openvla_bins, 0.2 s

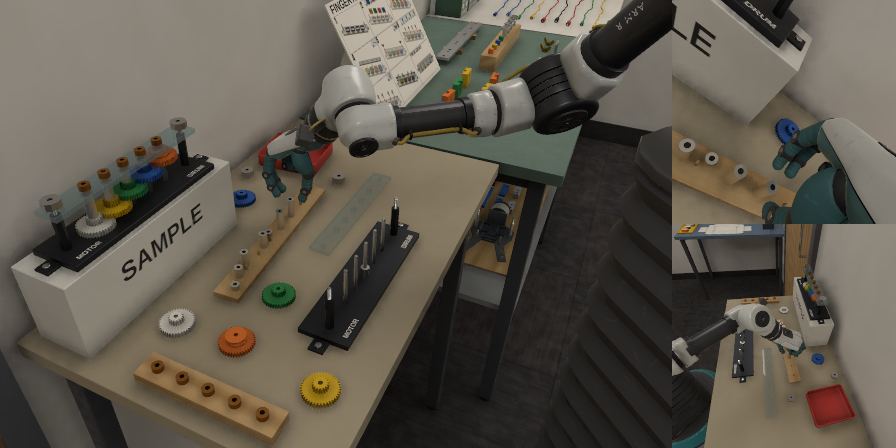R -80 -57 998, 0 80 59, -88 -28 38, 32, tips 15 23 124, 24 70 125, 6 70 125, -10 40 66, -21 39 60. Base. Camera 608, 0 -81 -59

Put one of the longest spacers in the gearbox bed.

127 132 132 128 128 128 85 128 128 128 128 128 128 128 128 128 128 128 128 128 128 128 128 128 128
